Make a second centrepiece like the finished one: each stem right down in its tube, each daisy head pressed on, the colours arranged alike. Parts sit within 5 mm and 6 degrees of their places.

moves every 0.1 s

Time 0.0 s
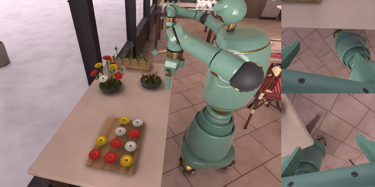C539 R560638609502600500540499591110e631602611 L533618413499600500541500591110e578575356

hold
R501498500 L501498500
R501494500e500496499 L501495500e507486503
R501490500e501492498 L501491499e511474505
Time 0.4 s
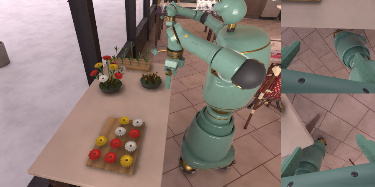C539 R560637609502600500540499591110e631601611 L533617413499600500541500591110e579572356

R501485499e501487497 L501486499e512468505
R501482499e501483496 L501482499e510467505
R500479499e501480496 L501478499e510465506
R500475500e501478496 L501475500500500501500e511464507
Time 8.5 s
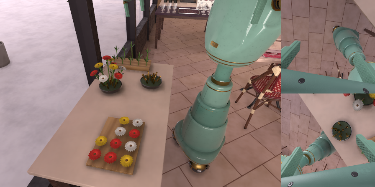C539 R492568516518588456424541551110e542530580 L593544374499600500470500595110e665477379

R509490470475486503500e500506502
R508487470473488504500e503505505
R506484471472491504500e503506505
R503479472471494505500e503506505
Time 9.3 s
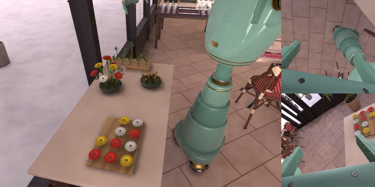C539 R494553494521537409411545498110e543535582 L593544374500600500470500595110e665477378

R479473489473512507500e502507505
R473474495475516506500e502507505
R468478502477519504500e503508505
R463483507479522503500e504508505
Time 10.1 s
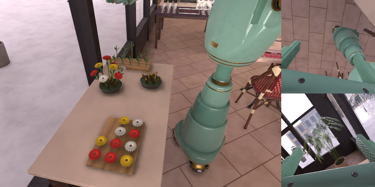C539 R466543498465485408412540527110e545541585 L593544374499600500470500595110e665477379

R460527530499527491500e504507505
R465537531502525488500e504507505
R471547531506523485500e504507505
R478554531508520482500e504507505
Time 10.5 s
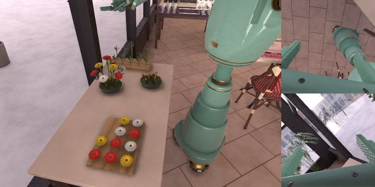C539 R451557509434495425434551555110e546543587 L593544374500600500470500595110e665477378

R487559529509516480500e503507504
R496563526511512479500e504507504
R505565522514508477500e503506503
R511559517519503478500e502505501 Le500499500
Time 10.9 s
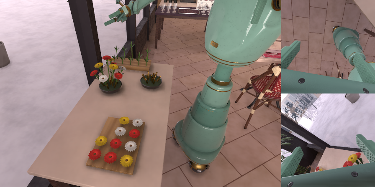C539 R449583520425528440462556573110e548546588 L593544374499600500470500595110e665477379

R512546512522497482500e499505498
R510530508524492486500e498502495
R509520508524490489500e496503493
R509514511523490490500e495502492
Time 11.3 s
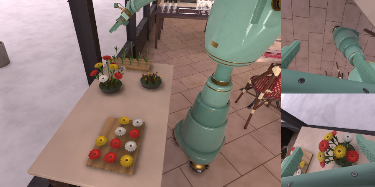C539 R453597524438560450466537586110e547547587 L593544374499600500470500595110e665477379

R511512514522489490500e495502492
R512509516521489491500e496502493
R513508518520489491500e496503493
R514506519518488491500e497503494
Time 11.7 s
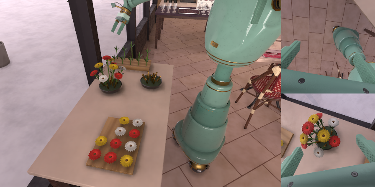C539 R458602530455581462455516588110e546548584 L593544374499600500470500595110e665477379

R514504519517488490500e496502492
R515503519516488490500e497500493
R515502520515489491500e497501494
R515500520513489491500e498502495
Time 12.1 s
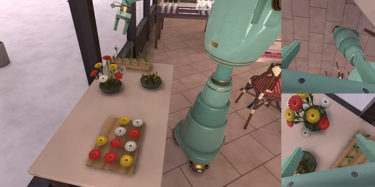C539 R464603538472593476441503581110e545549582 L593544374499600500470500595110e665477379

R514500519512489492500e498502495
R513499518511490492500e498501495
R512498518510491492500e498501495
R512497517509491493500e498502496
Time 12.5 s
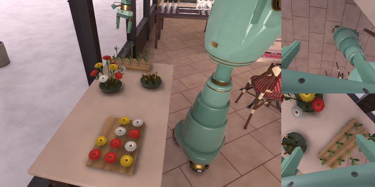C539 R469603545486598487430499571110e544550581 L593544374500600500470500595110e665477379

R511497516508491494500e499502497
R509498514507492494500e498501495
R508498513507493495500e498501496
R507497511506495496500e499500498
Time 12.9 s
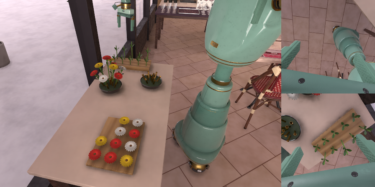C539 R473602551495600496422498562110e544551579 L593544374499600500470500595110e665477379

R506498509504496496500e499500498
R505498508503496496500e499501497
R504498506503497498500
R503499504502498499500
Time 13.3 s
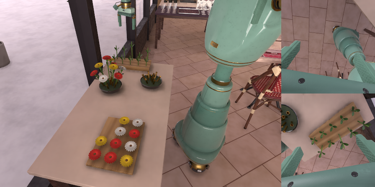C539 R475601554499600501418499557110e544551579 L593544374499600500470500595110e665477379

R501499502501499499500
hold
hold
hold
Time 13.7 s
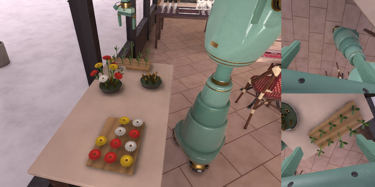C539 R476601555500600502418499557110e543551579 L593544374499600500470500595110e665477379

R503501501500500500483
R506504502500500500465
R511519504
R514536506500500500482
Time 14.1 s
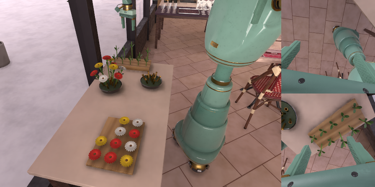C539 R479607556500600502418499557060e545552581 L593544374499600500470500595110e665477379

R516547508
R516549509500500500482
R517551508
R517552507499500501483
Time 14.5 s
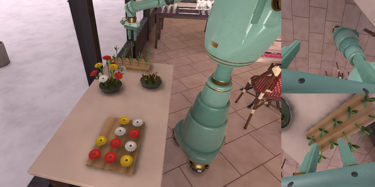C539 R485628559501600502417499556025e550561585 L593544374499600500470500595110e665477379

R518553507
R518553507
R517552505
R515547504
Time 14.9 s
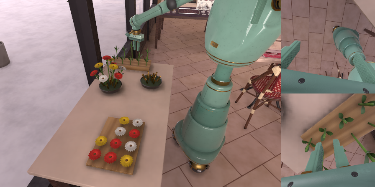C539 R492650562500600501418499557022e555570586 L593544374499600500470500595110e665477379

R510537502
R506525502
R503512501
R501504501501500500500
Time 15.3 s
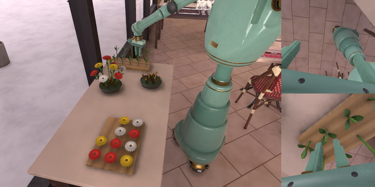C539 R495659562500600502418499557022e557575583 L593544374499600500470500595110e665477379

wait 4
R500499500
hold
R500499500
R500499500
hold
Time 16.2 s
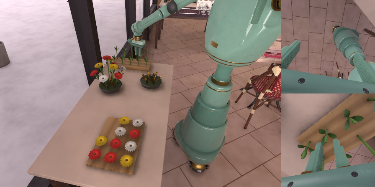C539 R494659562500600502418499557022e557575582 L593544374499600500470500595110e665477379

hold
R500501498
R500504496
R500509496
R500513498500500500494
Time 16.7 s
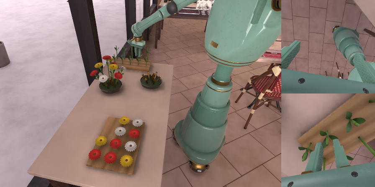C539 R494661561500600502418499557022e556576581 L593544374499600500470500595110e665477379

R501513499
R501511499
R500506500
hold
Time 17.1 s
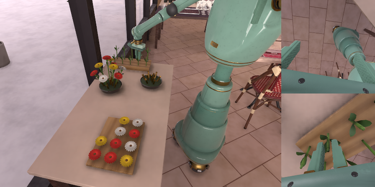C539 R494665561500600502418499557016e556578577 L593544374499600500470500595110e665477379

hold
R500499500500500500484
hold
hold
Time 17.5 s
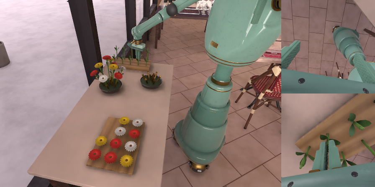C539 R494665561500600502417499556005e556578577 L593544374499600500470500595110e665477379

hold
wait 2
R500494500
R501487499
R501478500
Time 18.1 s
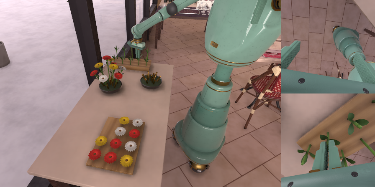C539 R494662560500600502417499556005e556577579 L593544374500600500470500595110e665477379

R500472500
R500468500500500501500
R502468497500500503500
R513477485500500504500
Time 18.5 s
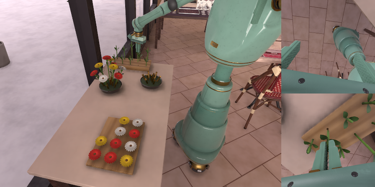C539 R495649560496600502418496557005e558571587 L593544374500600500470500595110e665477379

R525488473501500505500
R534495464502500507500
R537496459501500508500
R538497458501500508500
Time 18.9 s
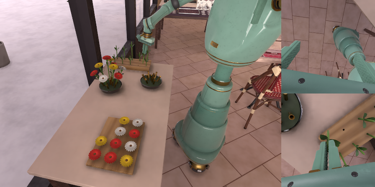C539 R509646544486599505419486557005e562570594 L593544374500600500470500595110e665477379

R537497459501500507500
R536498460501500507500
R533497460502500508500e499513487
R533498460502500508500
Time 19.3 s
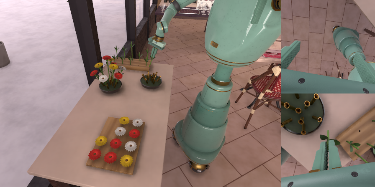C539 R523645528474596507421475556005e564575591 L593544374500600500470500595110e665477379

R533497459502500508500
R534498458501500508500
R534497458502500509500
R534498459502500508500
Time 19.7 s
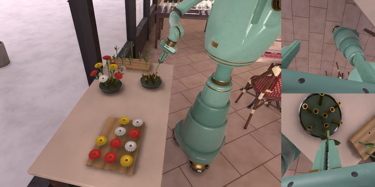C539 R537645510463592509425464555005e564584581 L593544374500600500470500595110e665477379

R531501462501500506500
R521506472501500503500
R510510484
R503508494500499500500
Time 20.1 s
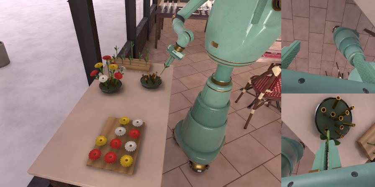C539 R545647500459591511426460555005e567593569 L593544374499600500470500595110e665477379

hold
hold
hold
R499505501499500501500
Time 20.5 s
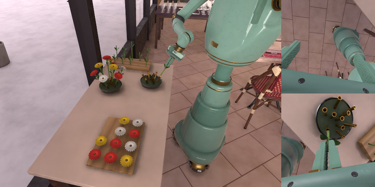C539 R545648500459591510426461554005e567593569 L593544374499600500470500595110e665477379

R497510502
R496513502
R494514502
R492517502
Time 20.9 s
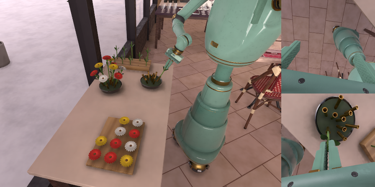C539 R543654501459591509426461555005e567593569 L593544374499600500470500595110e665477379

R490520502
R492517502
R494513502
R497508502e497498499
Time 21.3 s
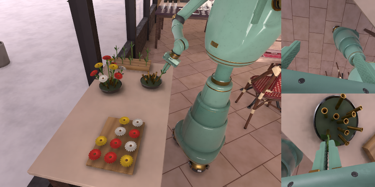C539 R540660501459591509426461555005e567593568 L593544374499600500470500595110e665477379

R498504501500500500517
R499501501
hold
hold
R501499500
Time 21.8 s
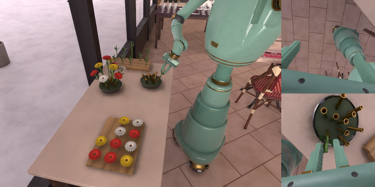C539 R539661502459591509426461555022e566592568 L593544374499600500470500595110e665477379

R503495499
R505490499
R507485499
R508483498
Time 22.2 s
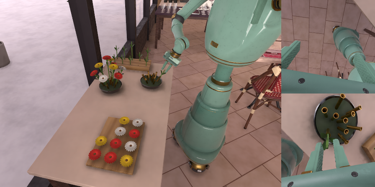C539 R541657501459591509426461555022e566592569 L593544374499600500470500595110e665477379

R505489498
R502496500
hold
hold
R500500500
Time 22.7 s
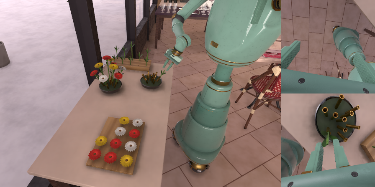C539 R543655501459591509426461555022e567593569 L593544374499600500470500595110e665477379

hold
hold
R501500500
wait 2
R500500500
hold
R500497502
R500492507
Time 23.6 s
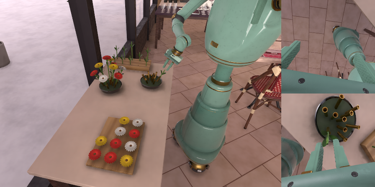C539 R543654501459591509426461555022e567593569 L593544374499600500470500595110e665477379

R495491517500500497500
R487495529499500494500
R479499538498500492500
R475500543498500490500
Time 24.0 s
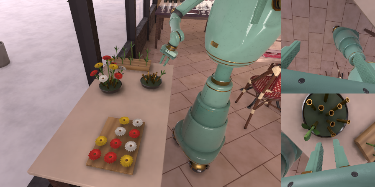C539 R536652514467594507423469555022e565586579 L593544374499600500470500595110e665477379

R475500544498500490500
R476501543498500490500
R475502544498500490500
R474502543498500490500
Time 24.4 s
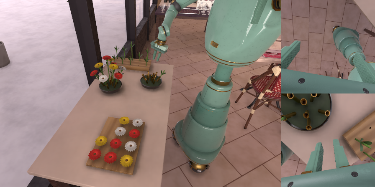C539 R526653532481598505419482556022e565575591 L593544374499600500470500595110e665477379

R474503544498500489500
R475503543498500489500
R476504541499500490500
R477505538499500492500
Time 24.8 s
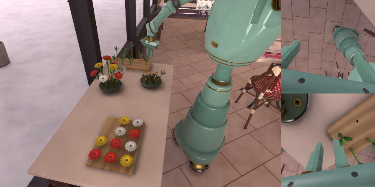C539 R515654550496600502417496556022e564570596 L593544374499600500470500595110e665477379

R481508532499500495500
R489512521
R495511511500500499500
R499506504
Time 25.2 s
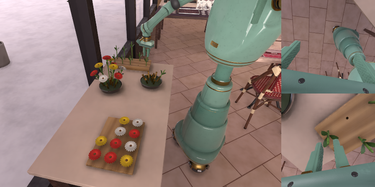C539 R511658558501600501417500556022e563570594 L593544374499600500470500595110e665477379

hold
hold
hold
R501506500
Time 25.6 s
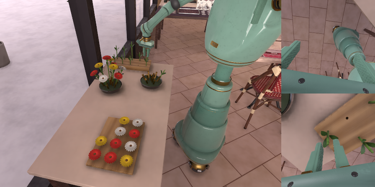C539 R511659557500600501417499556022e563571594 L593544374499600500470500595110e665477379

R502512500500500500494
R502515500
R501514500
R501509500
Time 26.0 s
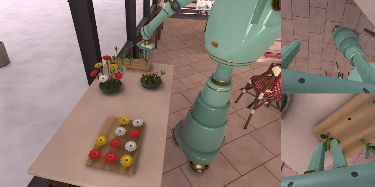C539 R511665558501600501417500556016e563573592 L593544374499600500470500595110e665477379

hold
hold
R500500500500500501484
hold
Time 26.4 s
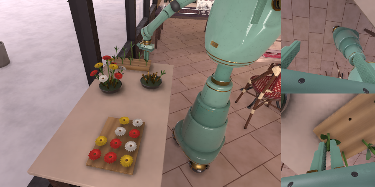C539 R511665557500600501417499556005e563574592 L593544374499600500470500595110e665477379

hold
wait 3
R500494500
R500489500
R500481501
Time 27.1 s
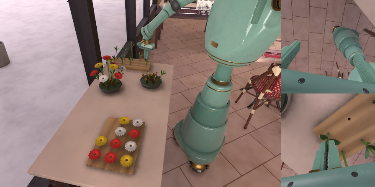C539 R511663557499600501417499556005e564573593 L593544374500600500470500595110e665477379

R502475500
R509471492498500502500
R517473483495500504500
R524480472490500507500
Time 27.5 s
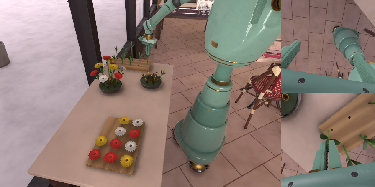C539 R515652554496600499418498557005e566567599 L593544374500600500470500595110e665477379

R529486464487500510500
R532489458486500512500
R534489457486499512500
R534491460487499511500
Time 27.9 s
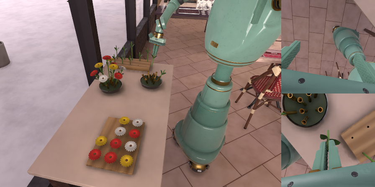C539 R527647538480596481418495557005e573564606 L593544374500600500470500595110e665477379

R531494465489500509500e510503505
R521500474493500505500
R511506482496500502500
R504506491
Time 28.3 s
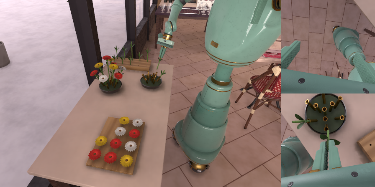C539 R537647527472591470418494557005e575567606 L593544374499600500470500595110e665477379

R501503497
R500500500
hold
R500500500
R499505499
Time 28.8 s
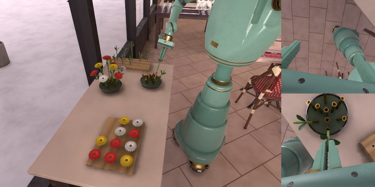C539 R537647526472591470419494558005e575568605 L593544374499600500470500595110e665477379

R498509498
R497512497500500501500
R497513496
R496517495
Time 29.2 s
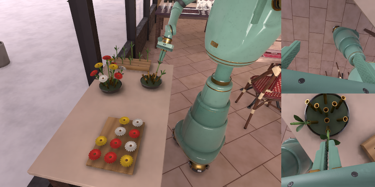C539 R536652525472591470418494558005e575572603 L593544374499600500470500595110e665477379

R495520494
R495518494500500500500
R496513496
R498508497
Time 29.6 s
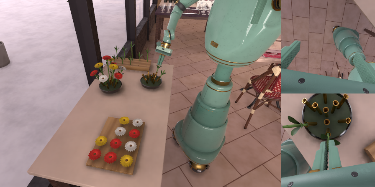C539 R534659523472591470418494557005e575577599 L593544374499600500470500595110e665477379

R499505498500500500517
R499503499
hold
hold
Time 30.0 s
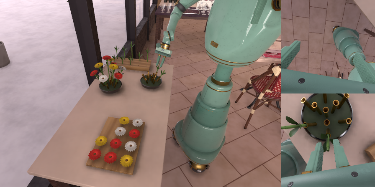C539 R533661522472591470418494557022e574578598 L593544374500600500470500595110e665477379

hold
R502495502
R503490503
R504485505
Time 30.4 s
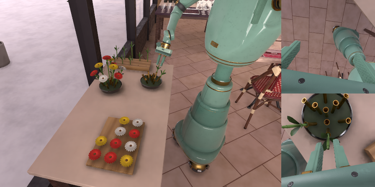C539 R534659523472591470418494557022e575576599 L593544374499600500470500595110e665477379

R505483506
R503489505
hold
hold
